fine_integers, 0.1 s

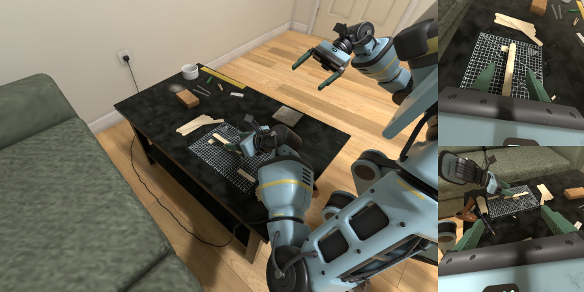R 470 -83 221, 25 87 -43, 97 -19 17, 110. L 542 199 69, 81 -1 -59, -2 -100 0, 60. Camera 219 583 607, 48 -46 -75, -71 -70 -3
47023,-8344,22112,-16742,-15328,-12169,11000,54231,19923,6905,27952,-236,14224,5957

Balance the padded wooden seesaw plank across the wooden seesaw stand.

47020,-8344,22112,-16745,-15329,-12167,11000,52501,19936,10361,27960,-232,14225,5957
